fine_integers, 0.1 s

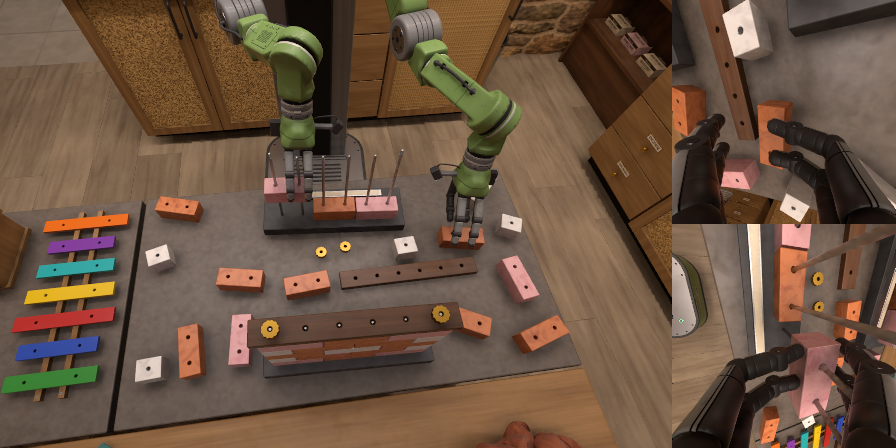R 527 -34 139, 32 -5 -95, 95 6 32, 35, tips 19 13 133, 18 64 148, -18 62 149, -18 10 132. L 603 331 63, 34 -4 -94, -93 11 -34, 48, tips 19 -10 135, 18 -74 147, -18 -74 147, -18 -9 133. Base. Camera 995 10 782, -48 5 -88, 5 100 2
52679,-3355,13920,19714,20718,2701,3463,1868,1345,13267,1842,6408,14783,-1842,6205,14854,-1842,960,13233,60301,33084,6303,-19217,21577,-3846,4838,1886,-973,13483,1842,-7410,14677,-1842,-7380,14691,-1842,-865,13274,0,0,0

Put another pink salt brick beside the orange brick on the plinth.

52614,-3358,9191,19675,20673,2783,1978,1844,2330,12388,1842,4955,15058,-1842,4884,15072,-1842,1550,12777,60309,33067,6306,-19213,21576,-3840,4855,1889,-978,13480,1842,-7460,14603,-1842,-7355,14644,-1842,-946,13308,-6,4,-2
